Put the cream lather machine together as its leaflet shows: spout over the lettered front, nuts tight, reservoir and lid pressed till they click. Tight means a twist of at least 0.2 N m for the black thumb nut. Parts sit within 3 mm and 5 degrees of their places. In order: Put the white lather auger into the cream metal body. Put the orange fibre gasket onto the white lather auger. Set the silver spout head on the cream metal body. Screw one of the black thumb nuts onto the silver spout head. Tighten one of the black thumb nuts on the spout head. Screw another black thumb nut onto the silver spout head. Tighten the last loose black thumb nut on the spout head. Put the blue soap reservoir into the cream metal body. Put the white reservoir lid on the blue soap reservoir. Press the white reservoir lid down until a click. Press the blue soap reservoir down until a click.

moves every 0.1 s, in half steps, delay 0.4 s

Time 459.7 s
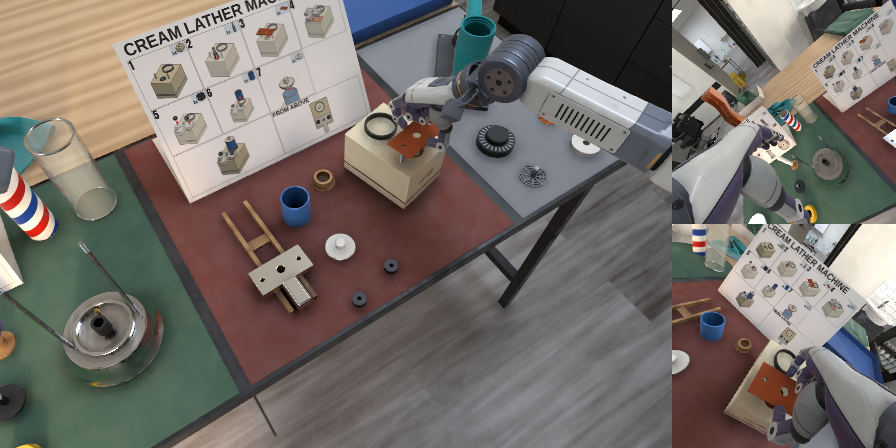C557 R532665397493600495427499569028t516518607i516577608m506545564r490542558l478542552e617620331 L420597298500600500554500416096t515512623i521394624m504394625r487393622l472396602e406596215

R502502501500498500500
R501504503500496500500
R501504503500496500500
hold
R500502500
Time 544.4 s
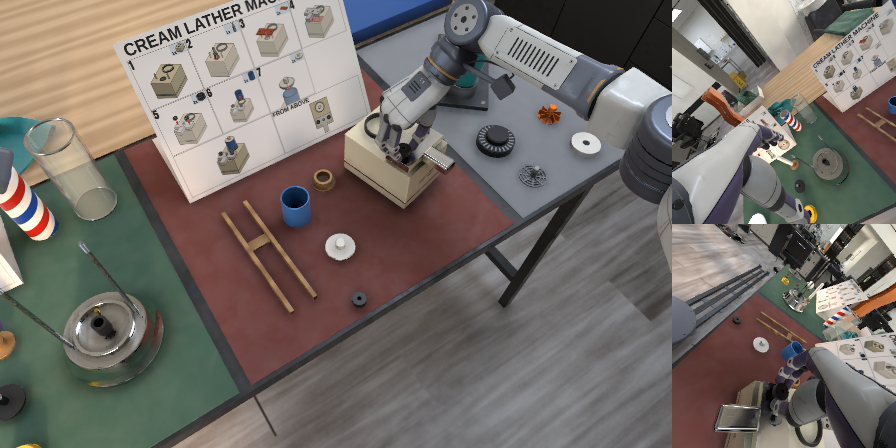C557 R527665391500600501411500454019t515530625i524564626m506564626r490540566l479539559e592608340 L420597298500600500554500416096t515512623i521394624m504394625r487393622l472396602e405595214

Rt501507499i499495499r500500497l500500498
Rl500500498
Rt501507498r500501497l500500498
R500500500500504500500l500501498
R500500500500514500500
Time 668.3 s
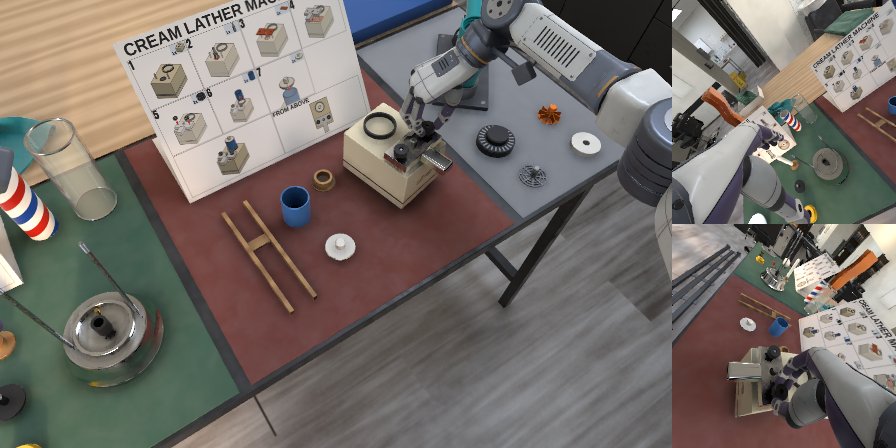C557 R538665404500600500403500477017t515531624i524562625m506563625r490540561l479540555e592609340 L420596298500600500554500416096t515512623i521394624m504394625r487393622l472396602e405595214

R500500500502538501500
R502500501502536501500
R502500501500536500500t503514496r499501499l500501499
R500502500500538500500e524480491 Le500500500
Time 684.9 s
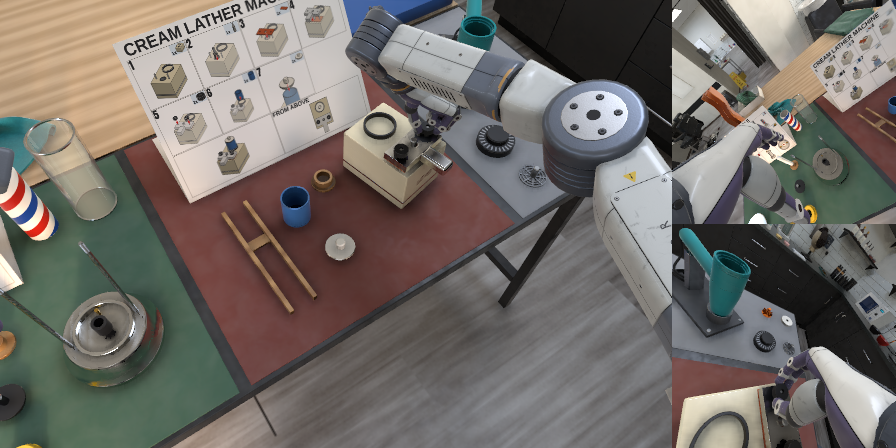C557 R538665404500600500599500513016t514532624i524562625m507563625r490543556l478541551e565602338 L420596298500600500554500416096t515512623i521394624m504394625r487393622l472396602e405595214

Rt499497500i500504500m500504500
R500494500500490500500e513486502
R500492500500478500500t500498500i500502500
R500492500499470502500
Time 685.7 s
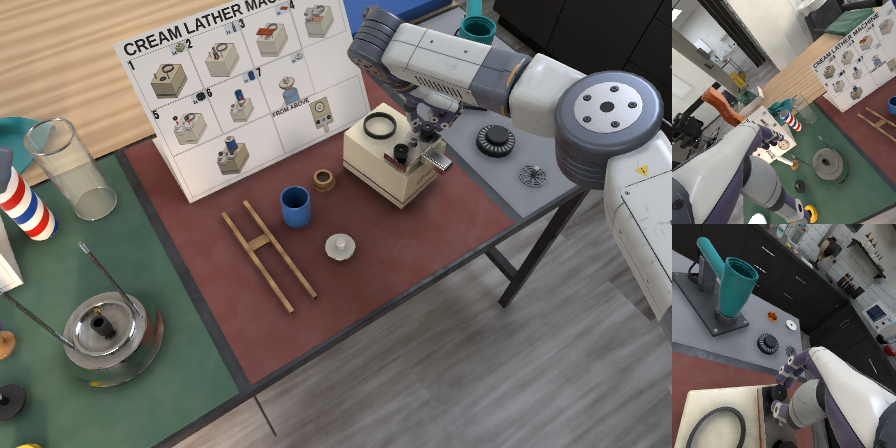C557 R538663404500600500597500524024t513527624i524566625m506567625r490543556l478541551e568599339 L420596298500600500554500416096t515512623i521394624m504394625r487393622l472396602e405595214

R501500498500464500500r500500504l500501503
R501500498500464500500t501499500r500501503
R500500500500464500500r500500502l500500502
R500500500500464500500
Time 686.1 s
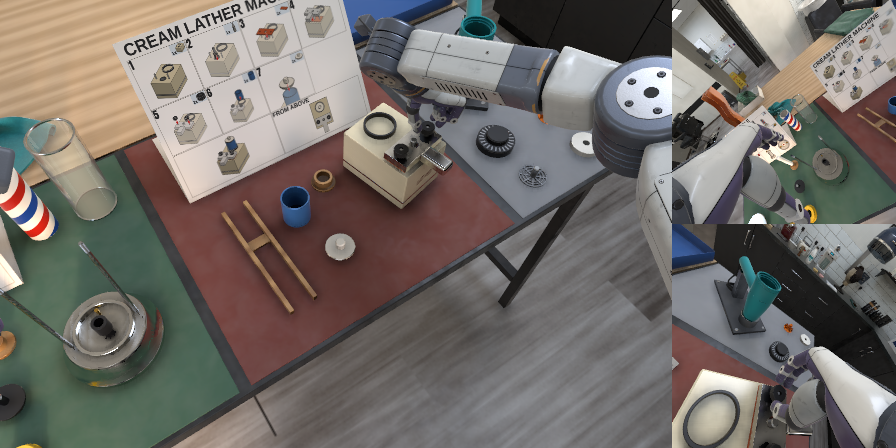C557 R538663404500600500589500547025t514527624i524567625m506567625r490541560l478539555e577595340 L420597298500600500554500416096t515512623i521394624m504394625r487393622l472396602e405595214

R500500500499464502500r500499501l500500501e537488496
R500500500499464502500l501499502
R501500498500462500500r500500501
R501500498502462501500
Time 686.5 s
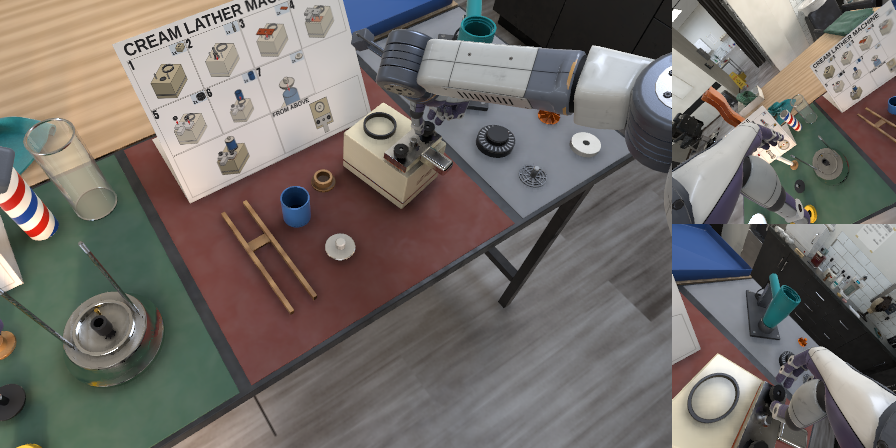C557 R538663404500600500570500572026t515526624i524567625m506567625r490541565l478540558e585593339 L420596298500600500554500416096t515512623i521394624m504394625r487393622l472396602e406595214

R502500501502464501500
R502500501500464500500
R500500500500464500500
R500500500499464502500e530496492
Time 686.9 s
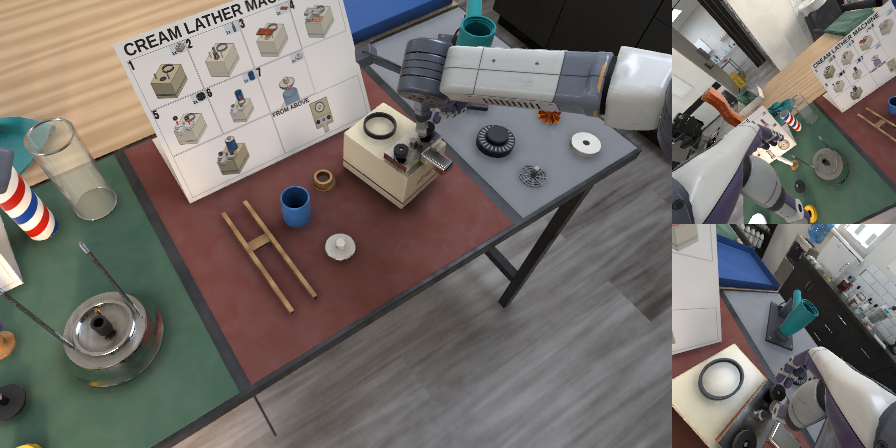C557 R538663404500600499550500587026t515526624i524567625m506567625r490540566l479539560e593592339 L420596298500600500554500416096t515512623i521394624m504394625r487393622l472396602e405595214

R500500500499464502500
R502500501500464500500
R500500500500464500500
R500500500500464500500
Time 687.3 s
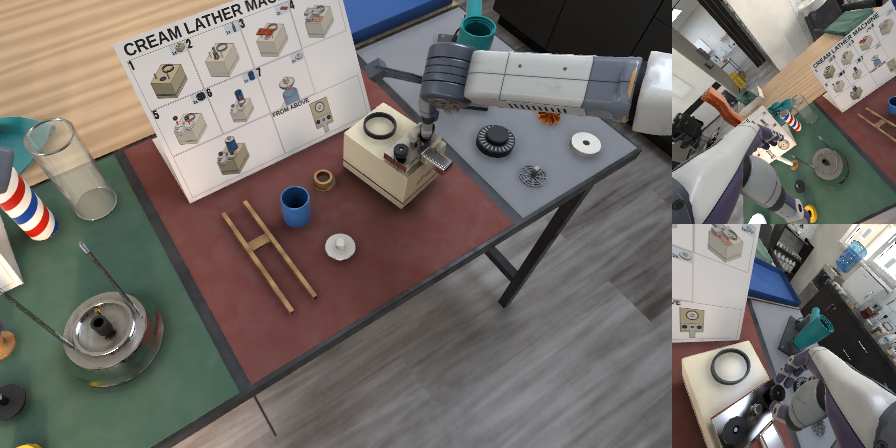C557 R538663404500600500521500598026t515526624i524567625m506567625r490540566l479539560e601592337 L420597298500600500554500416096t515512623i521394624m504394625r487393622l472396602e405595214

R500500500500464500500
R502500501500464500500
R502500501499462502500e523502493
R502500501501462503500
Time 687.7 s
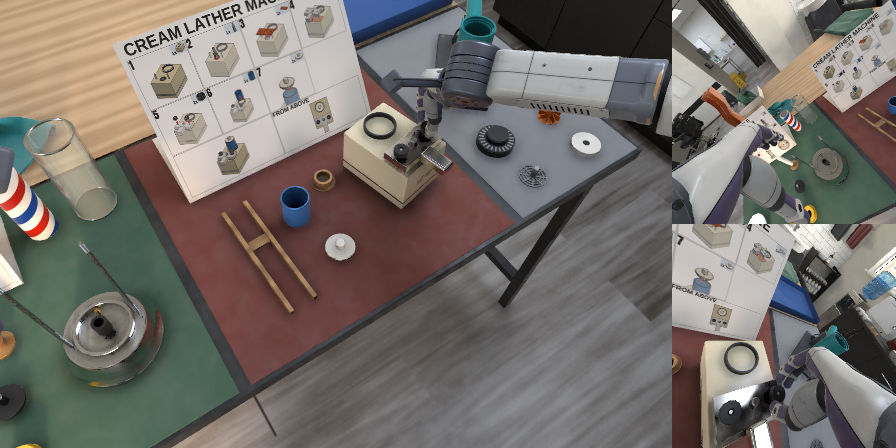C557 R538663404500600500497500600026t515526624i524567625m506567625r490540566l479539560e607592336 L420596298500600500554500416096t515512623i521394624m504394625r487393622l472396602e406595214

R501500498500464500500
R501502498500464500500
R500498500500464500500
R502500501500464500500
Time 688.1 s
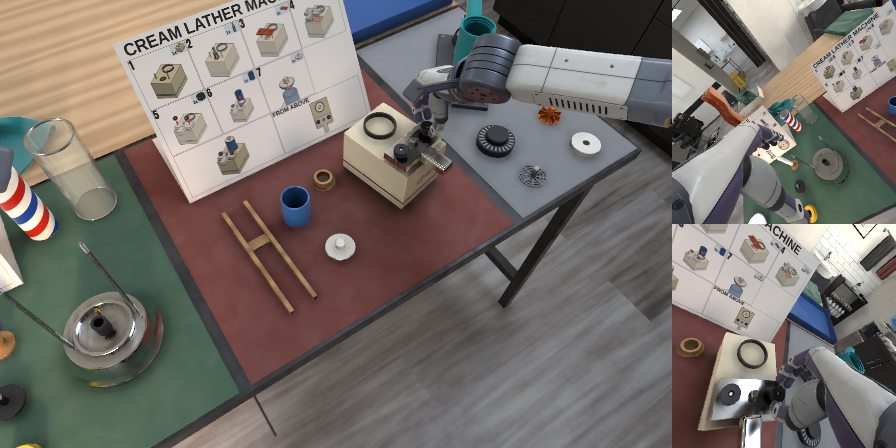C557 R538662404500600500466500594026t515526624i524567625m506567625r490540566l479539560e612593334 L420596298500600500554500416096t515512623i521394624m504394625r487393622l472396602e405595214

R500500500500462500500
R502500501500462500500
R502502501500462500500
R500502500500464500500
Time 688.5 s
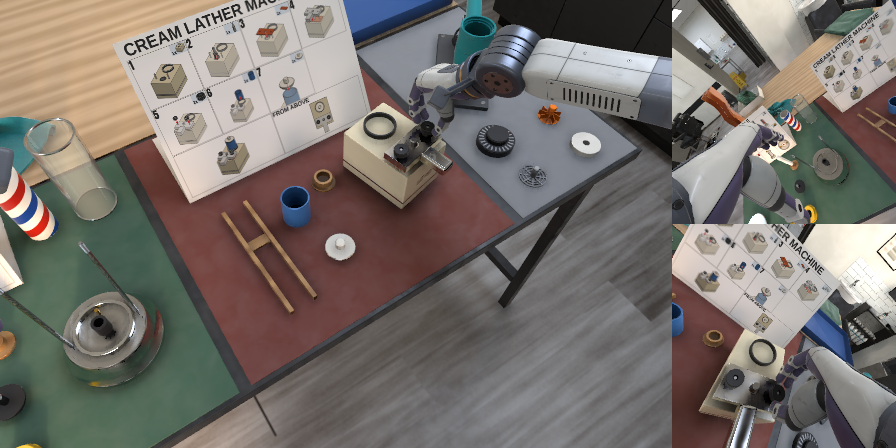C557 R538662404501600500442500581026t515526624i524567625m506567625r490540566l479539560e615595334 L420597298500600500554500416096t515512623i521394624m504394625r487393622l472396602e405595214

R500500500500464500500
R500500500500462500500
R500500500500462500500e483514507
R500500500500464500500
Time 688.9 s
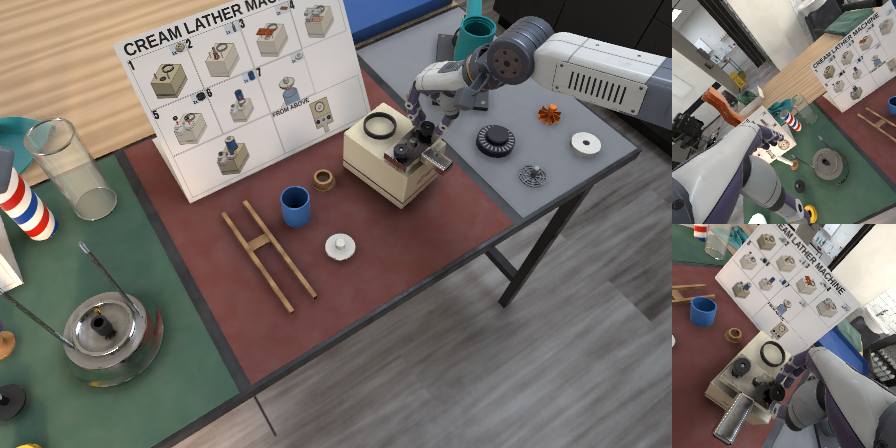C557 R538663404501600500422500562026t515526624i524567625m506567625r490540566l479539560e615598334 L420596298500600500554500416096t515512623i521394624m504394625r487393622l472396602e405595214

R499500502500464500500
R500500500500462500500
R500502500500462500500
R500504500500464500500
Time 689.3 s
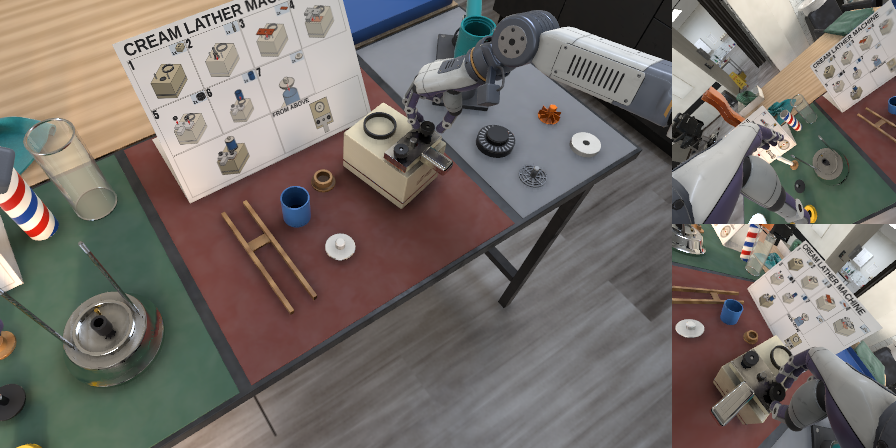C557 R538663404501600500408500538026t515526624i524567625m506567625r490540566l479539560e613602335 L420597298500600500554500416096t515512623i521394624m504394625r487393622l472396602e405595214

R500506500500464500500
R499506502500462500500
R499506502500464500500
R500508500500468500500
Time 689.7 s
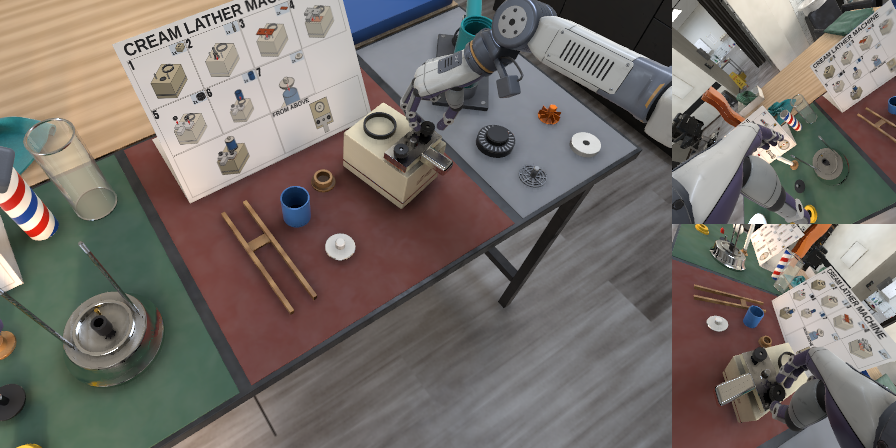C557 R538663404500600500401500511026t515526624i524567625m506567625r490540566l479539560e608605337 L420596298500600500554500416096t515512623i521394624m504394625r487393622l472396602e405595214

R500508500498474499500
R500502500498484499500
hold
hold
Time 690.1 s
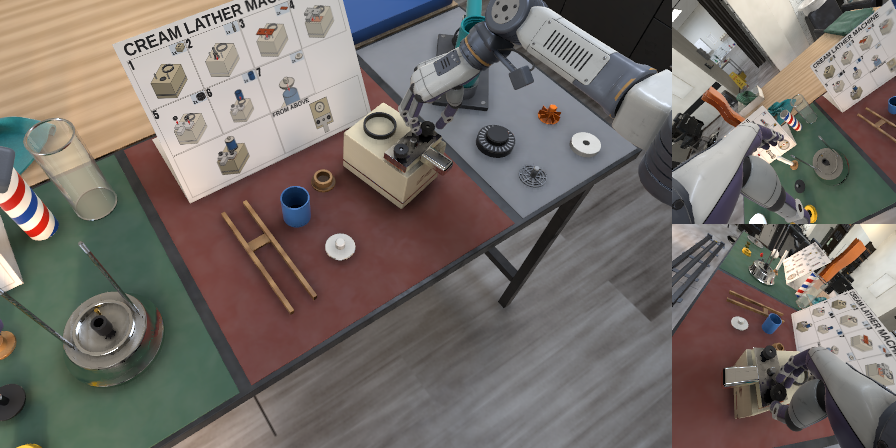C557 R538664404500600500401500484026t515526624i524567625m506567625r490540566l479539560e598608339 L420596298500600500554500416096t515512623i521394624m504394625r487393622l472396602e405595214

hold
Rt500504500i500495500m500495500
hold
Rt500504500i500495500m500495500
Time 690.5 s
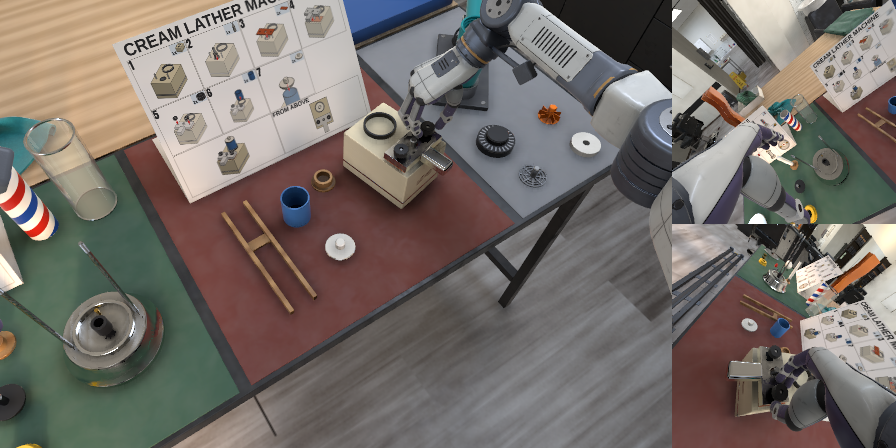C557 R538665404500600500403500474026t515526624i524567625m506567625r490540566l479539560e591610340 L420597298500600500554500416096t515512623i521394624m504394625r487393622l472396602e405595214

Rt500504500i500495500m500500499
Rt500499500i499494500
Rt500503499i499498499m500496499
R500502500t501509497i499496498m500493498r500500498l500500498
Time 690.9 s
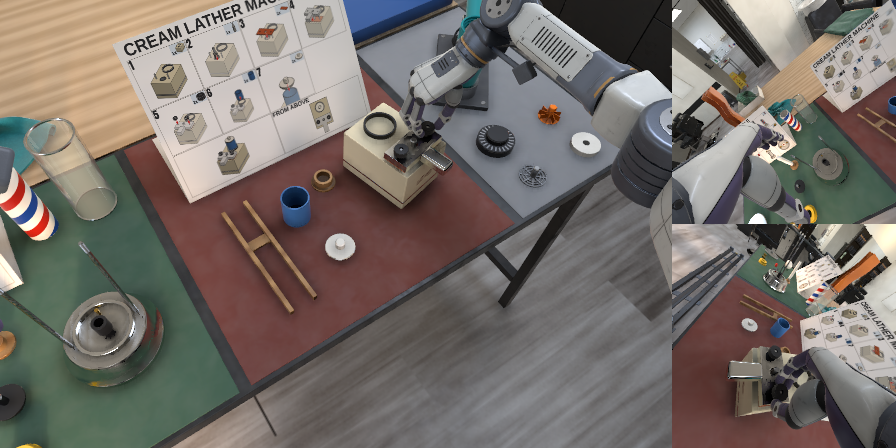C557 R538665404500600500403500474020t515529624i524564625m506564626r490540566l479539560e591610340 L420596298500600500554500416096t515512623i521394624m504394625r487393622l472396602e405595214

Rt501513496i499495497m500493498r500500497l501500497
Rt501511497i499495498
Rr500500497l501500497
Rm499494498r500500497
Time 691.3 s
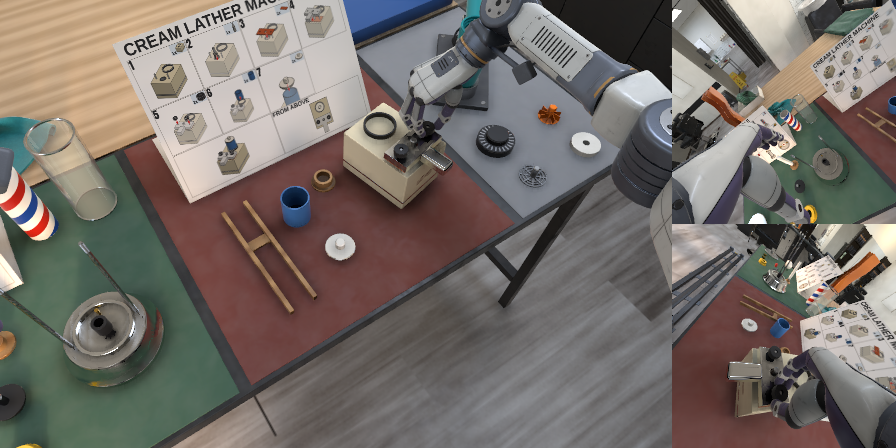C557 R538665404500600500403500474019t515529624i524561626m507563625r490540566l479539560e591610340 L420596298500600500554500416096t515512623i521394624m504394625r487393622l472396602e405595214

Rl500500497
Rr500500497
hold
Rr500501497l500501498
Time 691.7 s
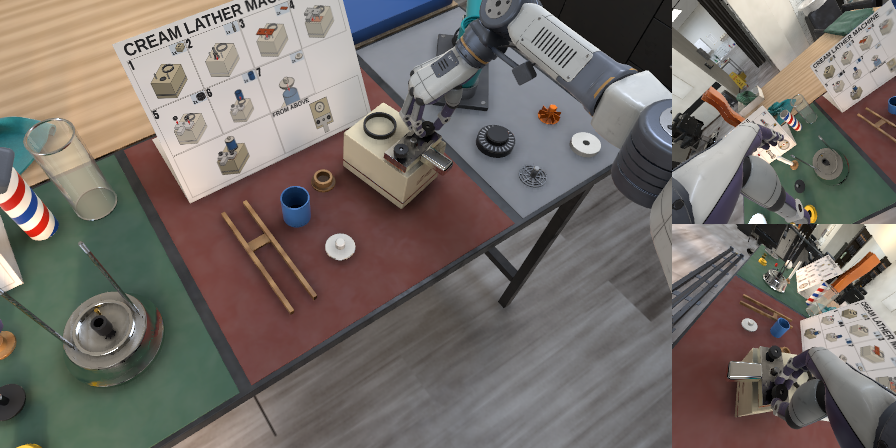C557 R538665404500600500403500475017t515530624i524561625m507563625r490540562l480539556e591610340 L420596298500600500554500416096t515512623i521394624m504394625r487393622l472396602e405595214

R502500501
hold
Rt500510498r499501499l500501499
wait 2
R501502503500512500500r500501499l500501499e521490497
R501502503500524500500
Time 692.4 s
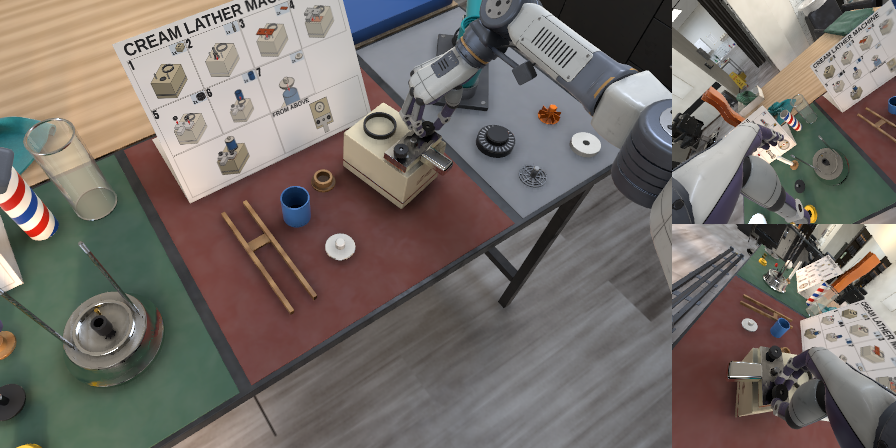C557 R538665404500600500403500474017t515530624i524561625m506563625r490541557l479540552e591610340 L420596298500600500554500416096t515512623i521394624m504394625r487393622l472396602e405595214

R502502501500530500500t500511497m500493498r500501499
R502502501500534500500t501512496i499494498m500492497r500501499
R502502501500538500500t501513496i499493498
R502500501502538501500t501514496m500491496
R502500501502536501500
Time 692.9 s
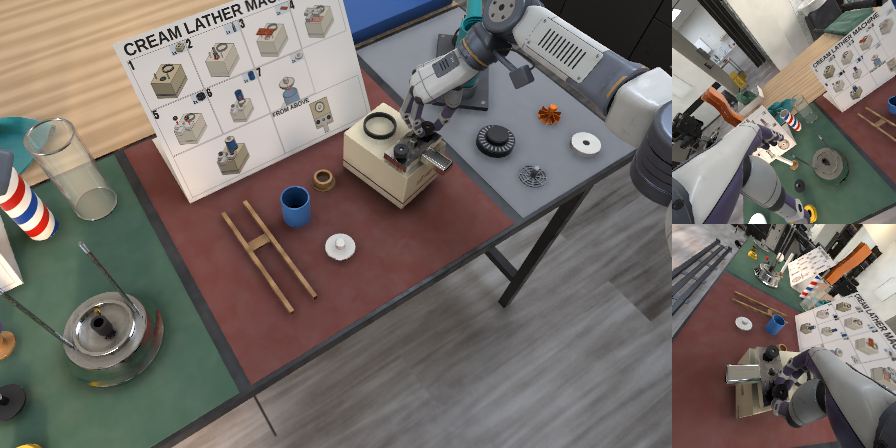C557 R538665404500600500401500483017t515531624i524561625m506563625r490542556l478541551e595608339 L420597297500600500554500416096t515512623i521394624m504394625r487393622l472396602e406596214

R501500503500538500500
R501500503500538500500
R502500501500538500500
R502500501500536500500e520476492
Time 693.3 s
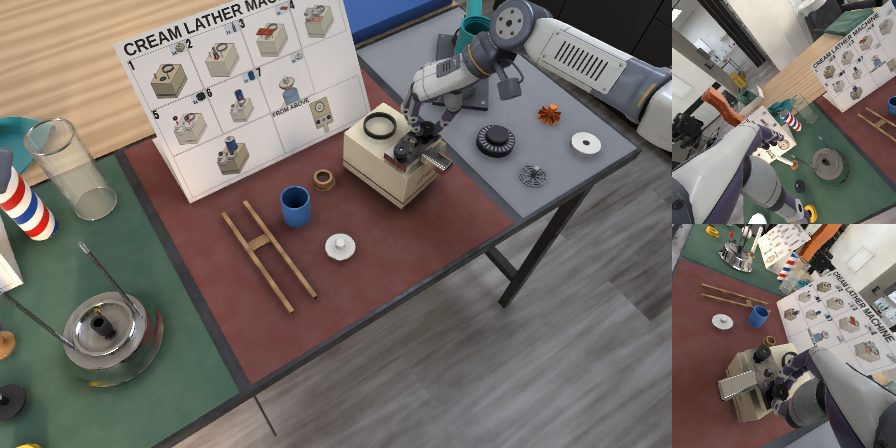C557 R538665404500600500401500513016t515531624i524561625m506563625r490543556l478542551e606606337 L420596298500600500554500416096t515512623i521394624m504394625r487393622l472396602e406595214

R502500501500536500500
R502500501500538500500
R502500501500538500500
R502500501500536500500
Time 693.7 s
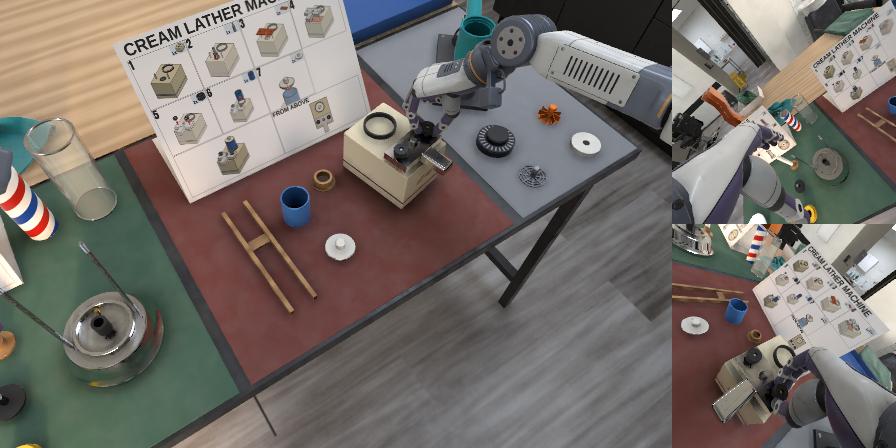C557 R538665404500600500408500540016t515531624i525561625m507563625r490543556l478542551e612604335 L420596298500600500554500416096t515512623i521394624m504394625r487393622l472396602e406595214

R502502501500536500500
R501502498500536500500
R501502498500538500500t502514496i498493498
R500502500500538500500
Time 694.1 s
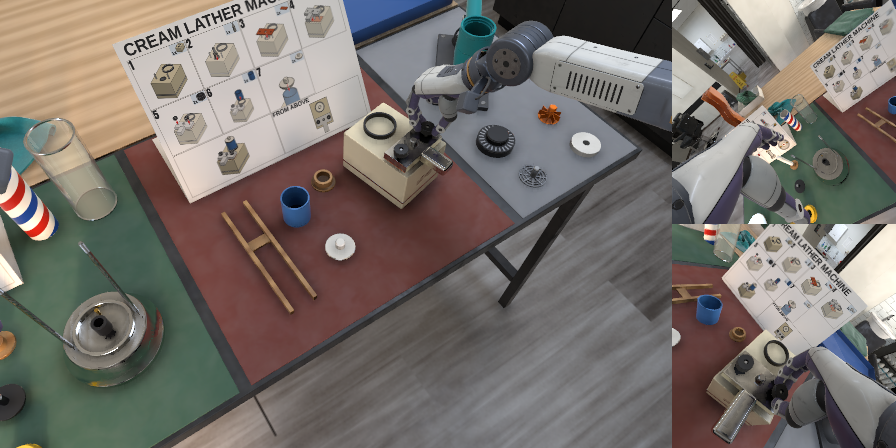C557 R538665404500600500421500561016t515531624i525561625m507563625r490543556l478542551e615599334 L420597298500600500554500416096t515512623i521394624m504394625r487393622l472396602e406595214

R500502500498536499500e485480504
R500502500498538499500
R500502500501538498500
R500500500501536498500
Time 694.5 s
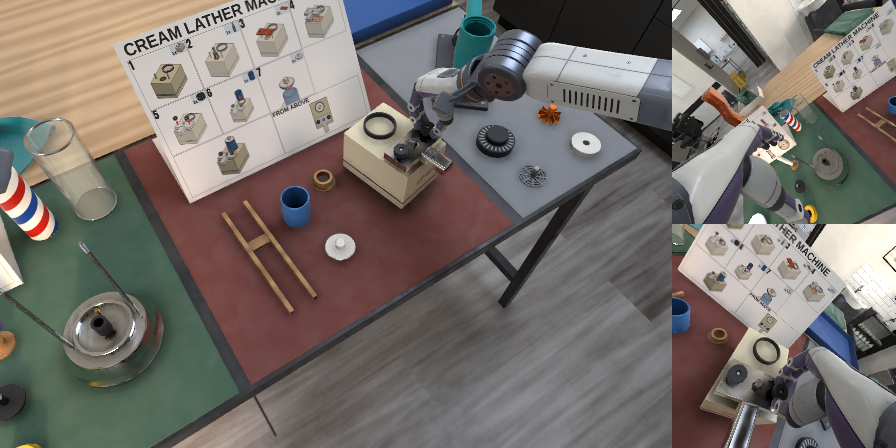C557 R538665404500600500443500582016t515531624i524561625m507563625r490543556l478542551e615595333 L420597298500600500554500416096t515512623i521394624m504394625r487393622l472396602e406595214

R500500500500538500500
R500500500500538500500e486510507
R500500500500538500500
R500502500500536500500
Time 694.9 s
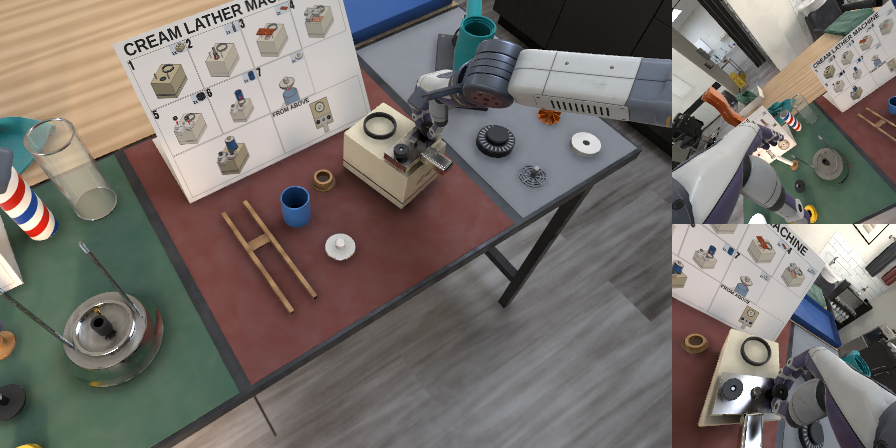C557 R538665404500600500465500594016t515531624i524561625m507563625r490543556l478542551e611592334 L420596298500600500554500416096t515512623i521394624m504394625r487393622l472396602e405595214

R500500500500536500500
R500500500500536500500
R500502500500536500500
R500502500500536500500
